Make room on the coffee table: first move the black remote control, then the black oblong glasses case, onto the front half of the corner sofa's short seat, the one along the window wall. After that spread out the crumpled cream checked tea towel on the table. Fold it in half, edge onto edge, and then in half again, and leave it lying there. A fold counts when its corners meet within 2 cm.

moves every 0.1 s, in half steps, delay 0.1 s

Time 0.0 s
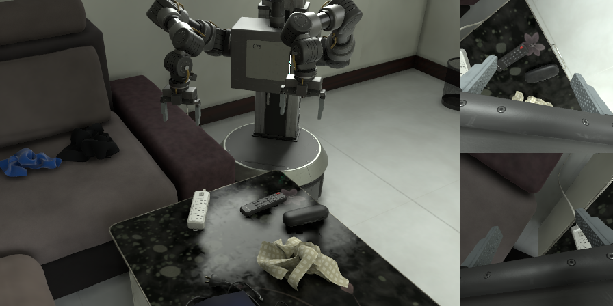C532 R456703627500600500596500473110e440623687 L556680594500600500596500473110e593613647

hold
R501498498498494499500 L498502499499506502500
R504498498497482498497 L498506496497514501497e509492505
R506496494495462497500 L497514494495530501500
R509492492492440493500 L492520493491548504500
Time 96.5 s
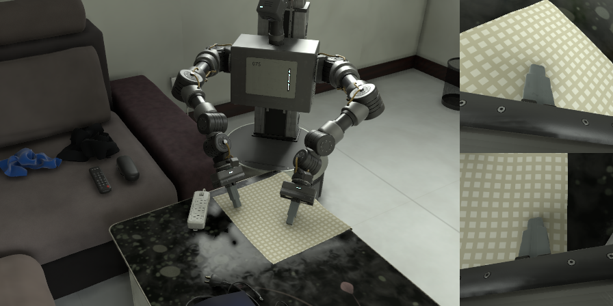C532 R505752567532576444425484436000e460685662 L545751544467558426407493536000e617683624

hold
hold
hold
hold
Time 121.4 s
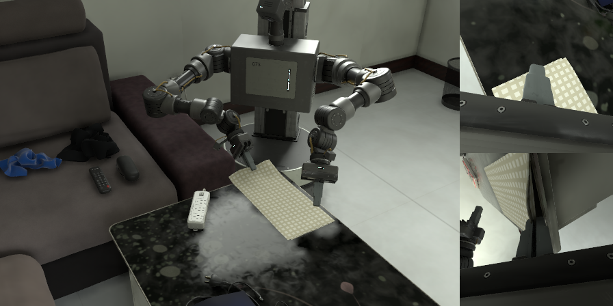C532 R521747617541555427474584548003e428705678 L567733545486564425401493513000e628668628

R499414495529502517500 L572458479e552480518
R501410494529502517500 L576456477e549478519
R503408490528502516500 L577458478
R504414489526500515500 L575462478
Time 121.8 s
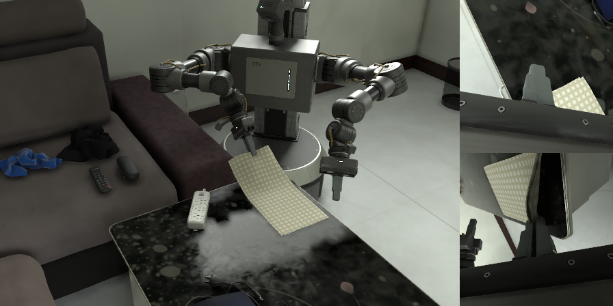C532 R521728616533574441465568565003e440672672 L583724541486564425401493513000e641664633

R508414486523500513500e560406500 L568464479
R508420486521500512500e560402509 L556470483
R506440490515500511500e552412514 L541480489
R504460493510500506500e538436515 L527488493
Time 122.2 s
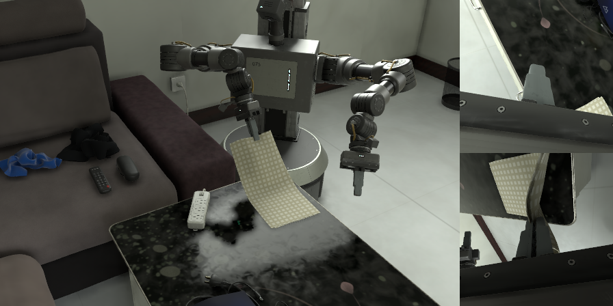C532 R522711613526585454459553574003e452653674 L596717537485564425401493513000e647663636

R500482496e517468510 L512494495
R499494497502500501500
L500500500
R500500500
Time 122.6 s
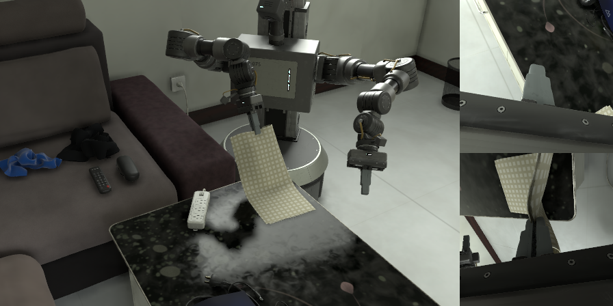C532 R523708612524587457458550576003e454649675 L599716536485564425401493513000e648663636

hold
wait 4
R494500506
R490500513
R482500524502502501500
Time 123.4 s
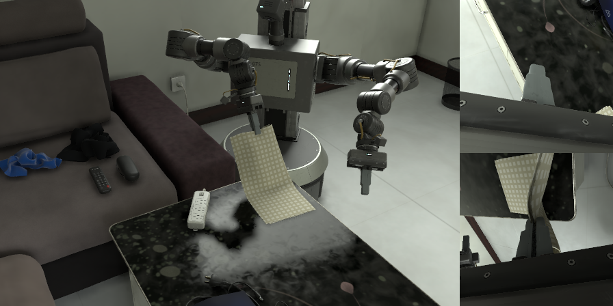C532 R522708613524587456458550576003e453649675 L599716536486564425401493513000e648663636

R477498533502504501500
R472498537502504501500
R472500537502504501500e471486523
R479500529e480480523
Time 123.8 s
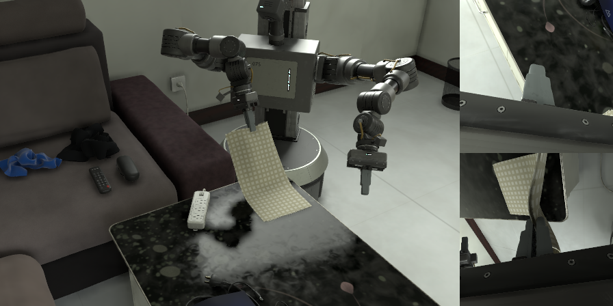C532 R517707619523587456460549577003e447648679 L599716536486564425401493513000e648663636

R486500520e487480518
R492500509
R498500503502500501500
R500500500
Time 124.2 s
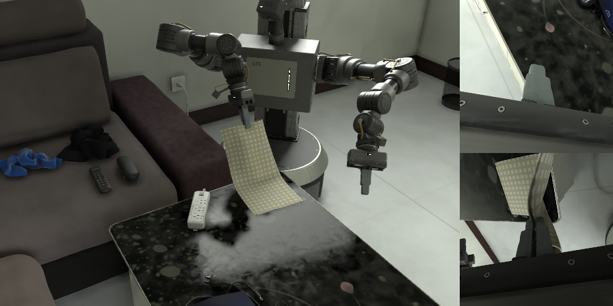C532 R514708623522587457460549578003e445645681 L599716536486564425401493513000e648663636

hold
hold
hold
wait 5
R508506491500502500500
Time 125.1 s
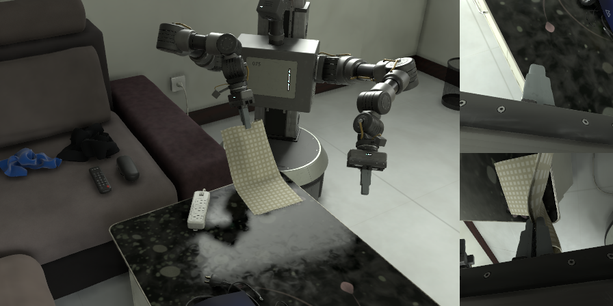C532 R515708623522588457460548578003e446645681 L599716536486564425401493513000e648663636

R516514479500504500500
R531528458502508501500
R544538440505508503500
R548542424509508505500
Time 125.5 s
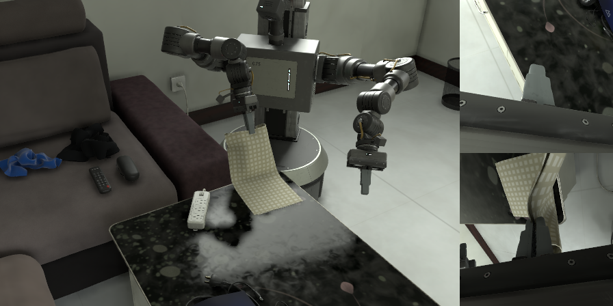C532 R520713615519589458463546581003e455648675 L599716537486564425401493513000e648663636

R547540414510506503500
R543542409510502503500
R540548410509500505500
R536558417505500503500
